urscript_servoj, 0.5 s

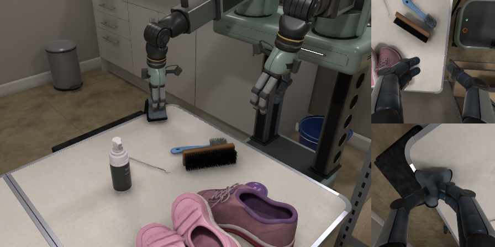R joints -6 80 113 -9 -83 -59, 563 -152 61, -3 -15 -99, 40 90 -15, 11, tips 0 -14 146, 12 14 147, -12 14 147. L joints 14 96 43 9 -95 -13, 510 248 204, 5 -14 -99, -100 0 -5, 53, tips 0 36 146, 12 -34 147, -12 -34 147. Torso joints 586. Camera 1168 659 615, -57 -62 -54, -74 68 0
servoj([-0.1055, 1.3952, 0.113, -0.1491, -1.4475, -1.0317]) # right
rq_move(234) # right
set_thumb([0.000, -0.014, 0.146]) # right
set_index([0.012, 0.014, 0.147]) # right
set_middle([-0.012, 0.014, 0.147]) # right
servoj([0.2447, 1.6797, 0.043, 0.1484, -1.6602, -0.2329]) # left
rq_move(149) # left
set_thumb([0.000, 0.036, 0.146]) # left
set_index([0.012, -0.034, 0.147]) # left
set_middle([-0.012, -0.034, 0.147]) # left
set_torso([0.586])

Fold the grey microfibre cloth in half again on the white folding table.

servoj([-0.1524, 1.3787, 0.126, -0.4922, -1.5228, -1.1663]) # right
rq_move(240) # right
set_thumb([0.000, -0.012, 0.145]) # right
set_index([0.012, 0.012, 0.147]) # right
set_middle([-0.012, 0.013, 0.147]) # right
set_index([0.012, -0.034, 0.146]) # left
